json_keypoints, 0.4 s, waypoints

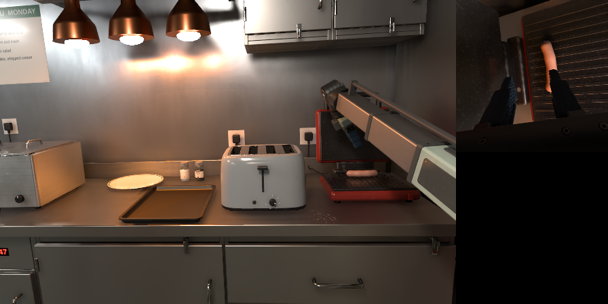R 149 -851 198, -45 -25 -86, -5 96 -26, 46. Camera 502 412 399, 10 -98 -18, -99 -9 -5
{"arm": {"points": [203.1, -821.0, 301.0, 151.1, -883.1, 206.5, 147.8, -819.5, 189.5]}}

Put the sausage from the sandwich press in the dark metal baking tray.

{"arm": {"points": [221.9, -819.0, 253.5, 156.9, -859.8, 155.5, 156.6, -794.0, 150.5]}}
